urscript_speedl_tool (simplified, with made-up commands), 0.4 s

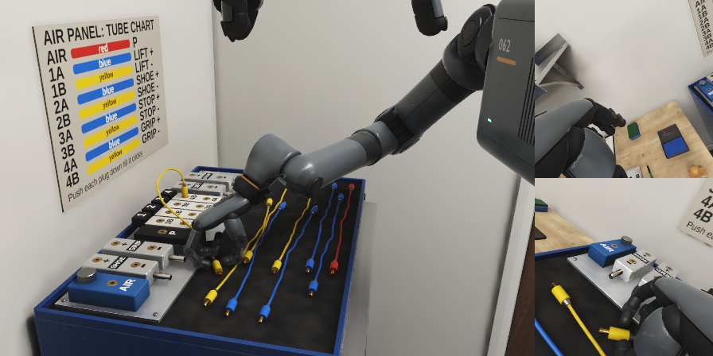R -93 450 751, -1 96 -27, -99 -4 -10, 7, tips 18 30 107, 25 63 109, 6 44 75, -13 40 66. L 42 11 320, 0 100 0, 100 0 -1, 96, tips 17 13 122, 29 -106 123, 6 -107 125, -18 -107 121. Base. Camera 453, 0 35 94, 100 0 0

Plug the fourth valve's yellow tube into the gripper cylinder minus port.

right: speedl(in_tool([0.000, 0.000, 0.002, 0.00, 0.00, 0.00]), a=5)
right: rq_move(237)
right: set_thumb([0.000, 0.000, 0.000])
right: set_index([0.000, 0.000, 0.000])
right: set_middle([0.000, 0.000, 0.000])
right: set_ring([0.000, 0.000, 0.000])
left: speedl(in_tool([0.000, 0.000, 0.000, 0.00, 0.00, 0.00]), a=5)
left: rq_move(0)
left: set_thumb([0.000, 0.000, 0.000])
left: set_index([0.000, 0.000, 0.000])
left: set_middle([0.000, 0.000, 0.000])
left: set_ring([0.000, 0.000, 0.000])
set_base([0.000, 0.000, 0.000])
